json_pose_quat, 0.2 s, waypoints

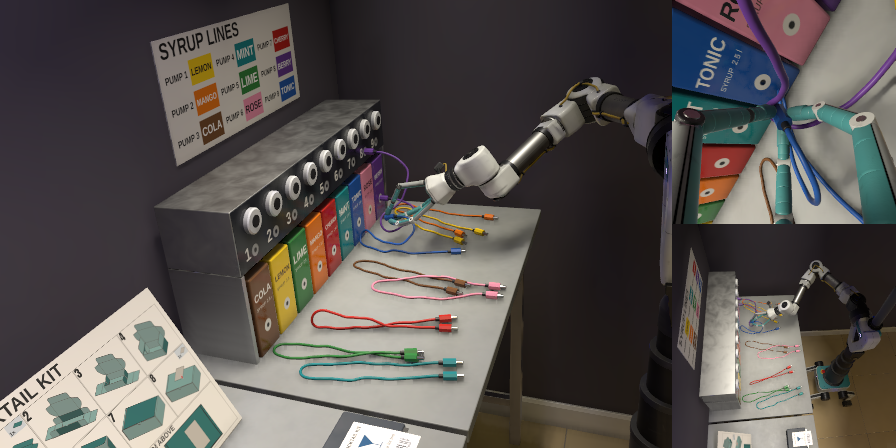R 714 -275 961, 83 2 -56, -56 2 -83, 11, tips 0 -16 197, 8 5 198, -9 5 198. Base. Camera 143 1255 1681, 40 -82 -41, -91 -39 -10
{"arm": {"position": [0.714, -0.275, 0.961], "rotation": [0.340, -0.622, 0.628, -0.322], "gripper": 0.011, "thumb": [0.000, -0.016, 0.197], "index": [0.008, 0.005, 0.198], "middle": [-0.009, 0.005, 0.198]}, "base": [0.000, 0.000, 0.000]}

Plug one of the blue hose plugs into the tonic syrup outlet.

{"arm": {"position": [0.662, -0.267, 0.998], "rotation": [0.233, -0.643, 0.696, -0.218], "gripper": 0.026, "thumb": [0.000, 0.007, 0.188], "index": [-0.023, -0.012, 0.181], "middle": [0.022, -0.013, 0.182]}}
